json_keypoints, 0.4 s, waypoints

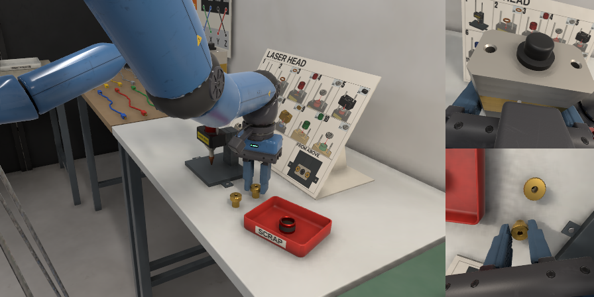R 550 21 30, 0 0 -100, -45 89 0, 26. L 569 180 233, 90 -16 -41, -17 -98 0, 84. Base. Camera 15 -511 453, 58 71 -40, 77 -63 0
{"right": {"points": [549.8, 21.5, 150.4, 560.8, 0.6, 30.4, 539.8, 42.1, 30.3]}, "left": {"points": [460.7, 198.9, 281.6, 559.5, 128.5, 232.7, 577.7, 231.3, 232.7]}, "base": [0.0, 0.0, 0.000]}

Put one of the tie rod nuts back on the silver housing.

{"right": {"points": [548.8, 20.9, 150.9, 557.7, 4.9, 31.0, 541.4, 37.0, 30.9]}, "left": {"points": [459.5, 199.0, 276.3, 559.1, 133.1, 227.4, 575.7, 226.6, 227.3]}, "base": [0.0, 0.1, 0.000]}
